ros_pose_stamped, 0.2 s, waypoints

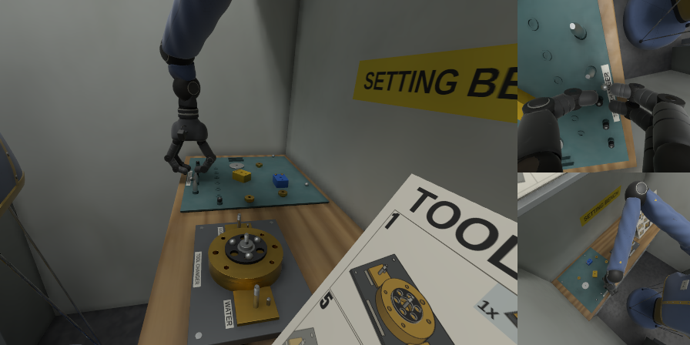R 583 73 36, 0 0 -100, -82 58 0, 17, tips 0 -20 159, 15 19 160, -15 19 160. Camera 394 -649 328, 49 79 -37, 86 -51 5
pose: {position: {x: 0.5835, y: 0.0734, z: 0.0363}, orientation: {x: 0.460, y: -0.888, z: 0.001, w: 0.000}}
gripper: {position: 0.0165}
thumb: {thumb_x: 0.0000, thumb_y: -0.0202, thumb_z: 0.1585}
index: {index_x: 0.0152, index_y: 0.0188, index_z: 0.1601}
middle: {middle_x: -0.0152, middle_y: 0.0188, middle_z: 0.1604}

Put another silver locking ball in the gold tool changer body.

pose: {position: {x: 0.5830, y: 0.0749, z: 0.0232}, orientation: {x: 0.460, y: -0.888, z: 0.001, w: 0.001}}
gripper: {position: 0.0163}
thumb: {thumb_x: 0.0000, thumb_y: -0.0204, thumb_z: 0.1585}
index: {index_x: 0.0152, index_y: 0.0188, index_z: 0.1600}
middle: {middle_x: -0.0152, middle_y: 0.0190, middle_z: 0.1603}
